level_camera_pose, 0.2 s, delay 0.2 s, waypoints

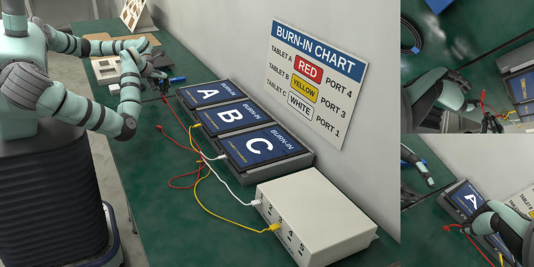R -150 623 1184, 10 99 4, 92 -11 38, 0, tips 11 36 105, 14 44 106, 4 42 106. L -184 640 1290, 54 9 -84, 31 -95 10, 26, tips 13 -20 104, 18 -58 105, 3 -59 105. Base. Camera 720, 0 58 82, 100 0 0
R462656546510599504592489538000t500500500i500500500m500500500 L454660573554509416531405510026t500500500i500500500m500500500 B500500500

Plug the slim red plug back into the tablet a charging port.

R462654545503600501592497538000t503520492i502487495m500493496 L455660569553509416537408514026t500501500 B500501500
